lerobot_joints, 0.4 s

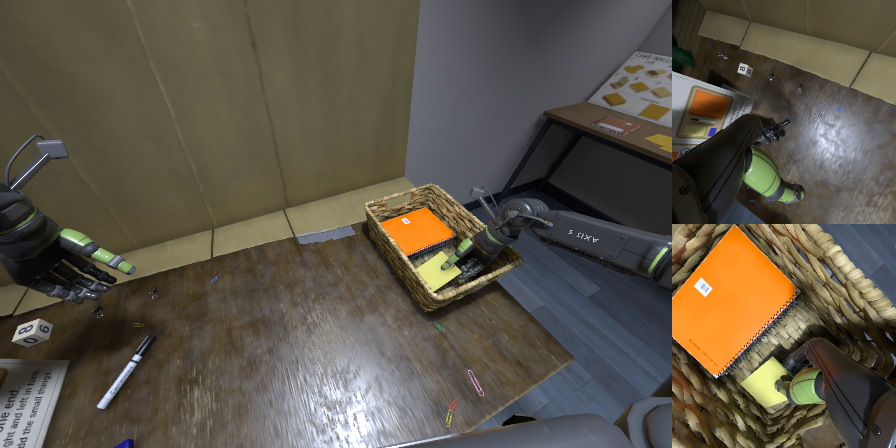R joints 70 74 -91 90 -78 62 -104, 424 -357 807, -20 76 -61, 38 -52 -77, 0, tips 15 42 124, 20 56 126, 5 53 125, -12 49 121, -27 50 109. L joints 115 77 -103 115 -81 98 -67, 372 332 999, -15 -57 -81, -20 -78 59, 80, tips 15 1 124, 21 -95 125, 4 -94 126, -13 -94 121, -27 -93 108. Torso joints 383. Base. Head -8 46. Camera 101 -11 1353, 69 -10 -72, -14 -99 0
{"right_j1.pos": 70.3, "right_j2.pos": 74.3, "right_j3.pos": -90.7, "right_j4.pos": 90.4, "right_j5.pos": -78.4, "right_j6.pos": 61.9, "right_j7.pos": -104.4, "right_grip.pos": 0, "right_thumb_x.pos": 15.2, "right_thumb_y.pos": 42.4, "right_thumb_z.pos": 123.7, "right_index_x.pos": 20.4, "right_index_y.pos": 55.6, "right_index_z.pos": 126.2, "right_middle_x.pos": 4.6, "right_middle_y.pos": 53.3, "right_middle_z.pos": 124.7, "right_ring_x.pos": -12.4, "right_ring_y.pos": 49.4, "right_ring_z.pos": 121.5, "right_little_x.pos": -27.3, "right_little_y.pos": 50.2, "right_little_z.pos": 109.2, "left_j1.pos": 114.8, "left_j2.pos": 77.5, "left_j3.pos": -102.9, "left_j4.pos": 114.8, "left_j5.pos": -81.4, "left_j6.pos": 98.4, "left_j7.pos": -67.0, "left_grip.pos": 83, "left_thumb_x.pos": 15.0, "left_thumb_y.pos": 0.6, "left_thumb_z.pos": 124.1, "left_index_x.pos": 20.6, "left_index_y.pos": -94.7, "left_index_z.pos": 125.0, "left_middle_x.pos": 4.2, "left_middle_y.pos": -94.2, "left_middle_z.pos": 125.8, "left_ring_x.pos": -12.7, "left_ring_y.pos": -94.5, "left_ring_z.pos": 121.5, "left_little_x.pos": -27.2, "left_little_y.pos": -93.1, "left_little_z.pos": 107.7, "t1.pos": 383.5, "forward.pos": 0.0, "left.pos": 0.0, "turn_left.pos": 0.0, "pan.pos": -8.0, "tilt.pos": 45.9}

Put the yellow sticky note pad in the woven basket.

{"right_j1.pos": 72.8, "right_j2.pos": 72.0, "right_j3.pos": -92.0, "right_j4.pos": 91.6, "right_j5.pos": -85.7, "right_j6.pos": 67.8, "right_j7.pos": -90.7, "right_grip.pos": 5, "right_thumb_x.pos": 15.7, "right_thumb_y.pos": 37.8, "right_thumb_z.pos": 124.4, "right_index_x.pos": 21.2, "right_index_y.pos": 60.6, "right_index_z.pos": 126.5, "right_middle_x.pos": 4.6, "right_middle_y.pos": 57.9, "right_middle_z.pos": 125.3, "right_ring_x.pos": -12.4, "right_ring_y.pos": 55.3, "right_ring_z.pos": 122.9, "right_little_x.pos": -27.3, "right_little_y.pos": 54.8, "right_little_z.pos": 109.2, "left_j1.pos": 114.8, "left_j2.pos": 77.5, "left_j3.pos": -102.9, "left_j4.pos": 114.8, "left_j5.pos": -81.4, "left_j6.pos": 98.4, "left_j7.pos": -67.0, "left_grip.pos": 83, "left_thumb_x.pos": 15.2, "left_thumb_y.pos": 0.1, "left_thumb_z.pos": 123.9, "left_index_x.pos": 20.6, "left_index_y.pos": -94.7, "left_index_z.pos": 125.1, "left_middle_x.pos": 4.1, "left_middle_y.pos": -94.1, "left_middle_z.pos": 124.9, "left_ring_x.pos": -12.7, "left_ring_y.pos": -94.5, "left_ring_z.pos": 121.5, "left_little_x.pos": -27.9, "left_little_y.pos": -95.6, "left_little_z.pos": 106.4, "t1.pos": 383.5, "forward.pos": -0.1, "left.pos": 0.1, "turn_left.pos": 0.0, "pan.pos": -7.8, "tilt.pos": 45.9}
